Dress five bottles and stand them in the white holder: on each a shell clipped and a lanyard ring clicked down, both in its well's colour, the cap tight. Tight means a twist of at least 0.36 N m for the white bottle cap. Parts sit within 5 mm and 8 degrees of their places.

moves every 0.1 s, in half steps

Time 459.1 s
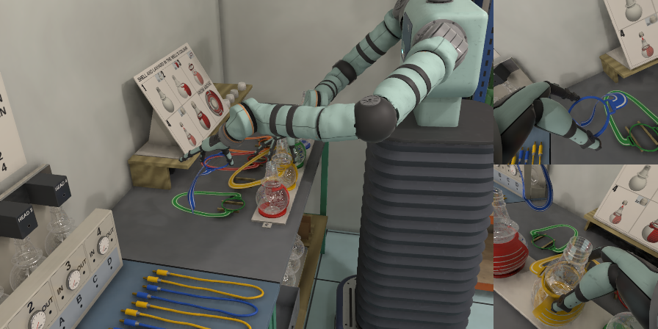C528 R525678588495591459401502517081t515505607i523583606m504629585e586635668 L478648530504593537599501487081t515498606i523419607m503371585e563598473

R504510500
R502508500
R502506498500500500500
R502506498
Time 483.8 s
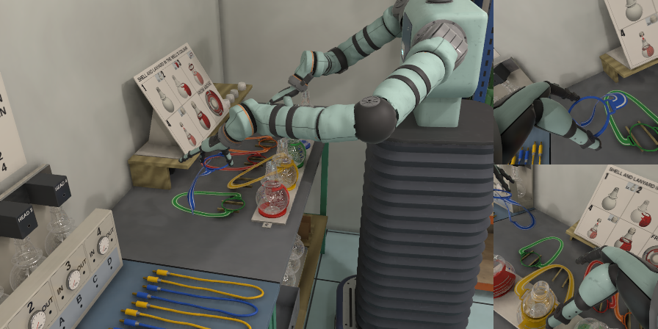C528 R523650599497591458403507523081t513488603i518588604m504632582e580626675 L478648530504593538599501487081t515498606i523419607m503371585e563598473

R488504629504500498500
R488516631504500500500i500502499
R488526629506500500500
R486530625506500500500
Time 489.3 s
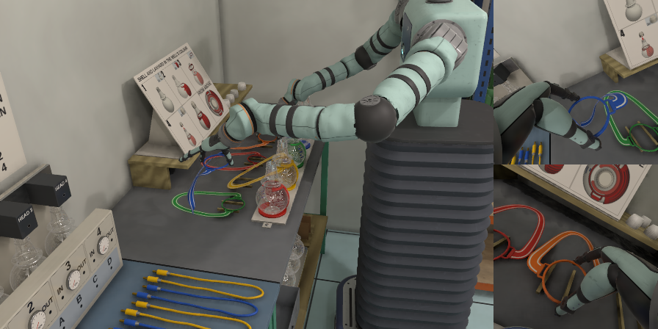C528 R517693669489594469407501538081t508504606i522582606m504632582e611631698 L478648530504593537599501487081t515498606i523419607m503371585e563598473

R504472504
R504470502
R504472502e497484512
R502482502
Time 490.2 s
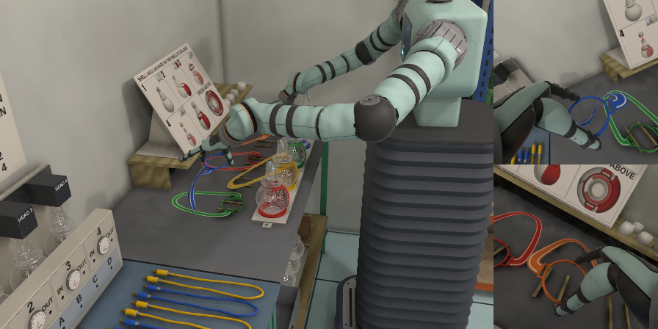C528 R517687670489594469407501538081t508504606i522582606m504632582e612627702 L478648531504593537599501487081t515498606i523419607m503371585e563598473

R506470504 L518494537
R506470506 L521494545
R506466504 L525494554
R506462504 L528496562502500500500
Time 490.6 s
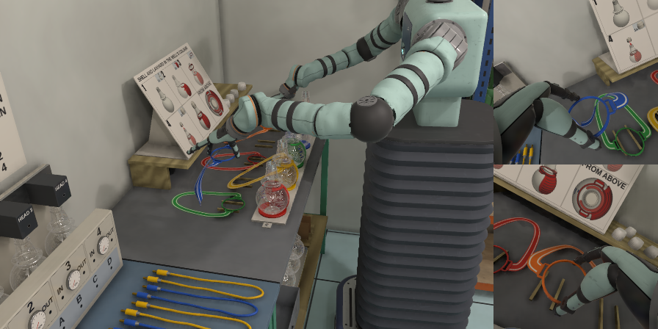C528 R518680671488594469407501538081t508504606i522582606m504632582e613624704 L483648541504593537599501487081t515498606i523419607m503371585e562599475

R506460504 L532496570502504500500
R506456506 L533494574502508500500
R508450506 L533494578502510500500t502497500
R502500500 L500498496500500500500
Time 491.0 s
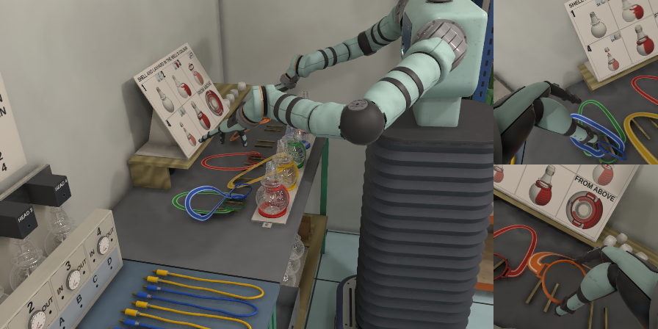C528 R519671672488594469407501538081t508504606i522582606m504632582e614620708 L489647558505592538598502482079t516490607i522426608m503371585e558603480

R498522496 Lt501500500
L497498482
hold
hold
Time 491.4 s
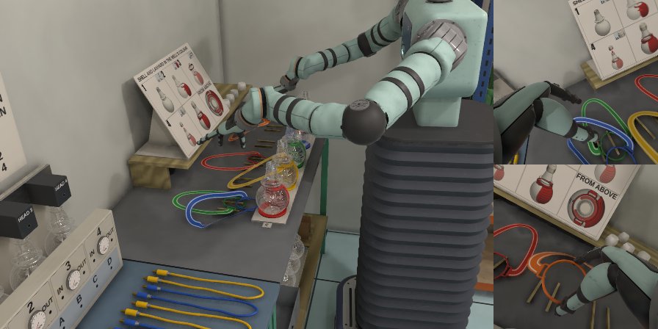C528 R519674671489594469407501538081t508504606i522582606m504632582e613621707 L487648553505592538599501484079t517490607i522426608m504371585e559602478

hold
hold
hold
R506480502
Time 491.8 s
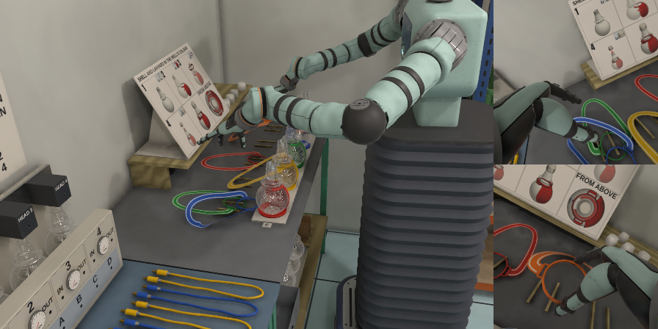C528 R519674672489594469407501538081t508504606i522582606m504632582e613621707 L488648553505592538599501484079t517490607i522426608m504371585e559602478

R508462504
R510452505
R512446507
R513436509 L502496500
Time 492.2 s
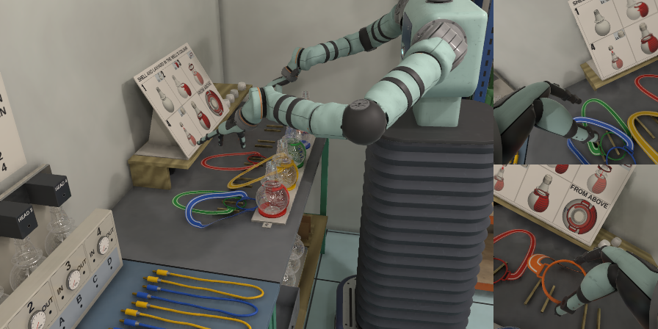C528 R521664673488594469407501538081t508504606i522582606m504632582e615616710 L488648553505592538599501484079t517490607i522426608m504371585e559602478

R515432513
R526438526496494500500
R538450538494488498500
R543474547494488496500
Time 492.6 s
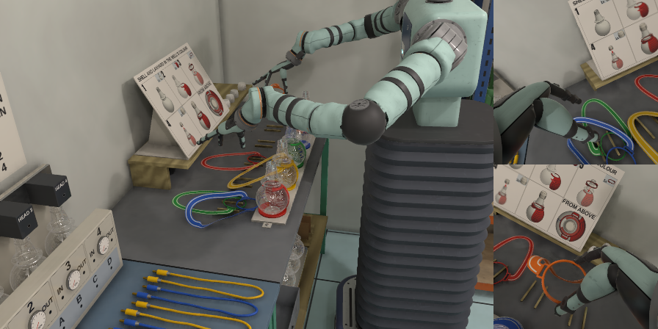C528 R526651679490594467406502534081t508504606i522582606m504632582e621605716 L487647553505592538599501484079t517490607i522426608m504371585e559602478

R547498551492488496500
R549504551492490496500
R551502547492494496500
R552500537492496498500
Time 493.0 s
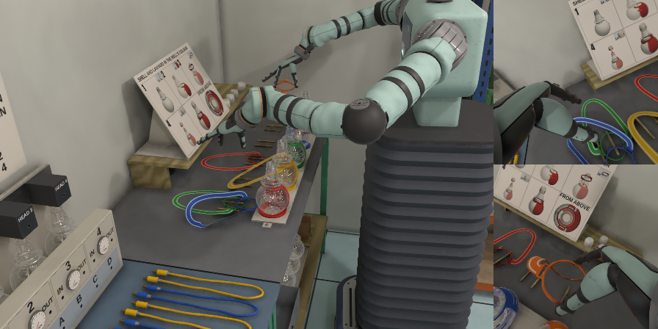C528 R537652689496592461404507527081t508504606i522582606m504632582e631595720 L488647553505592538599501484079t517490607i522426608m504371585e559602478

R554500527492496499500
R553504517492498499500
R552508509492500498500
R546510503
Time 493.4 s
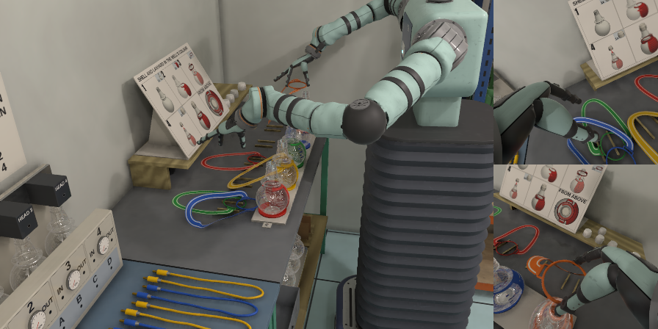C528 R548653694497590456404509525081t508504606i522582606m504632582e640586721 L488647553505592538599501484079t517490607i522426608m504371585e559602478

R538510498498498500500
R532510496
R526508496
R516502497
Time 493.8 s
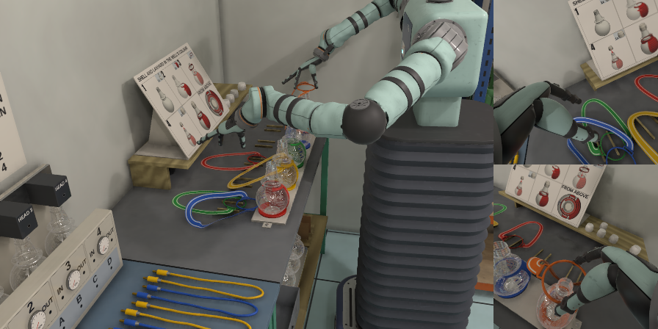C528 R555656694497589455403509524081t508504606i522582606m504632582e644582721 L488647553505592538599501484079t517490607i522426608m504371585e559602478

hold
hold
hold
hold
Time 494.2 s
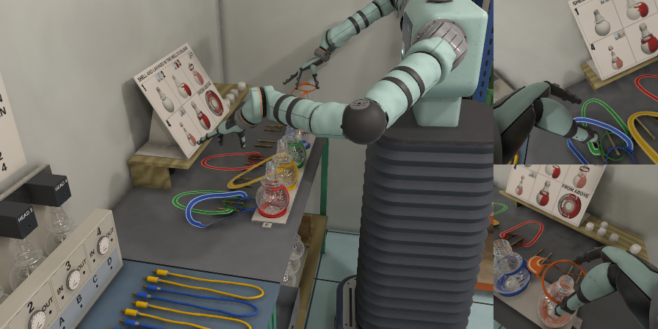C528 R556656694497589455403509524081t508504606i522582606m504632582e644581721 L487647553505592538599501484079t517490607i522426608m504371585e559602478

hold
hold
hold
hold
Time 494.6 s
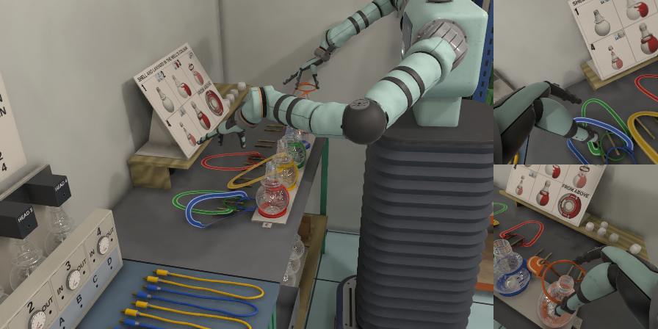C528 R556656694497589455403509524081t508504606i522582606m504632582e644581721 L488647553505592538599501484079t517490607i522426608m504371585e559602478

hold
hold
hold
hold
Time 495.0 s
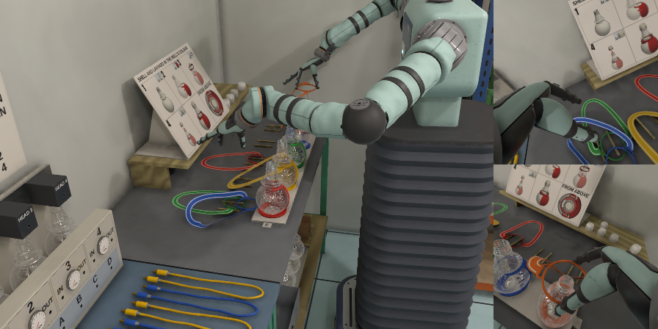C528 R556656694497589455403509524081t508504606i522582606m504632582e644581721 L488647553505592538599501484079t517490607i522426608m504371585e559602478

hold
hold
R498508504498500500500
R494520508
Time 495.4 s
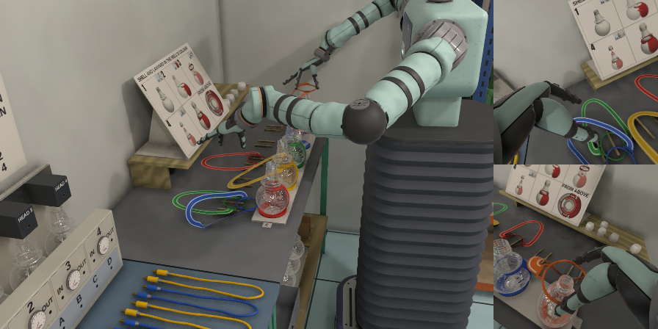C528 R556657694498589454403510524081t508504606i522582606m504632582e644583721 L488647553505592538599501484079t517490607i522426608m504371585e559602478

R496528504
R500534500
R502534498
R502532500
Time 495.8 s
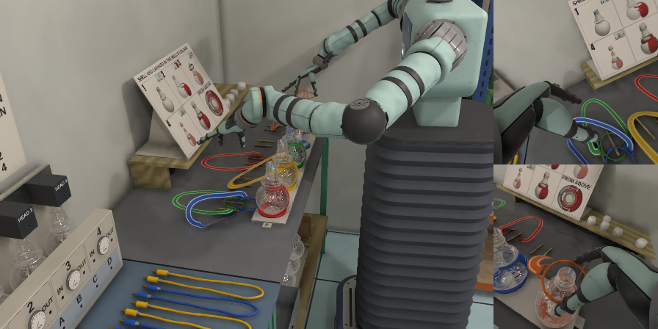C528 R555665695497589454403510524081t508504606i522582606m504632582e644591720 L487647553505592538599501484079t517490607i522426608m504371585e559602478

R502528498
R502524498
R502518500
R502512500
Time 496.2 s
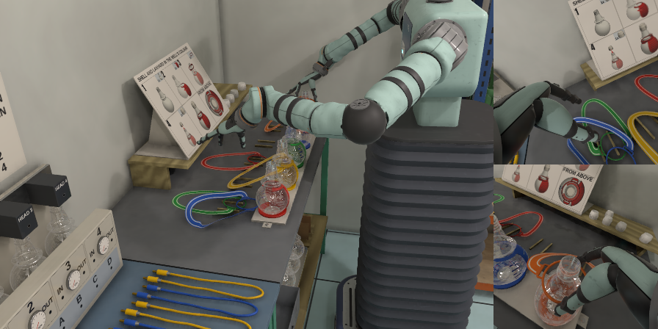C528 R555671695497589454403510524081t508504606i522582606m504632582e643596720 L488647553505592538599501484079t517490607i522426608m504371585e559602478

hold
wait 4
R500496498
hold
R502496496
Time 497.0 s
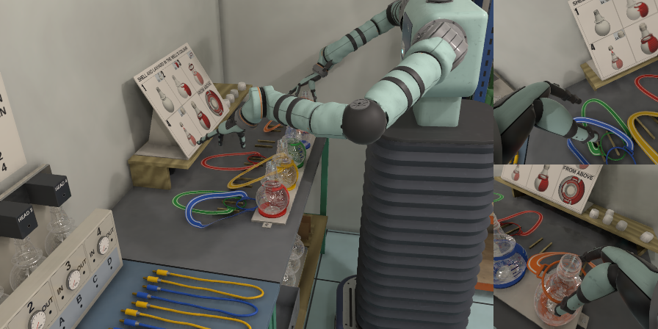C528 R555672695497589454403510524081t508504606i522582606m504632582e643597719 L488647553505592538599501484079t517490607i522426608m504371585e559602478

hold
hold
R502502500494500500500
R502506502492500499500
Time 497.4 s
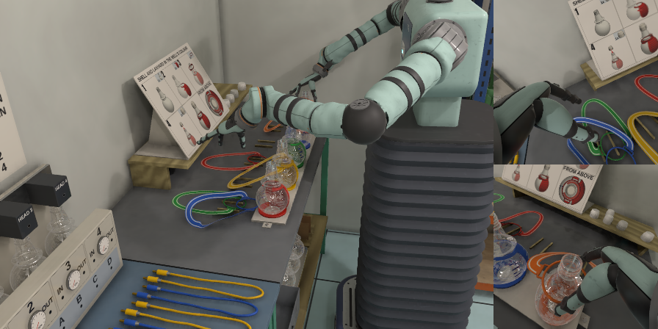C528 R555672694497588453403510524081t508504606i522582606m504632582e643597719 L488647553505592538599501484079t517490607i522426608m504371585e559602478

R502508502
R502508500498500500500
R502506498
R502504498
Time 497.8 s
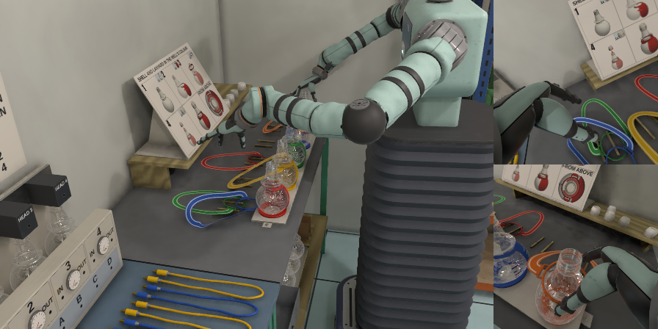C528 R555674695498587450403511524081t508504606i522582606m504632582e643600719 L487647553505592538599501484079t517490607i522426608m504371585e559602478

R502504498
R502504498
R502502500
R502502500
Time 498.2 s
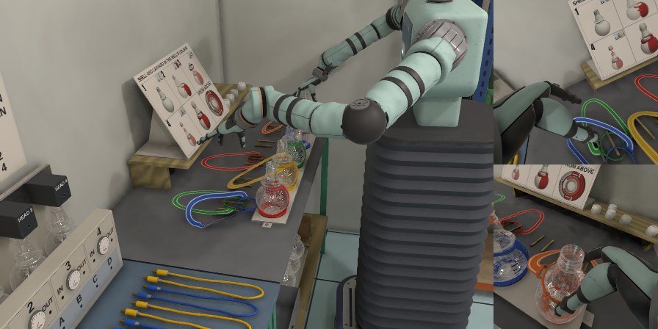C528 R555676695498587450403511524081t508504606i522582606m504632582e643601719 L488647553505592538599501484079t517490607i522426608m504371585e559602478

R502504498
R502504498
hold
hold
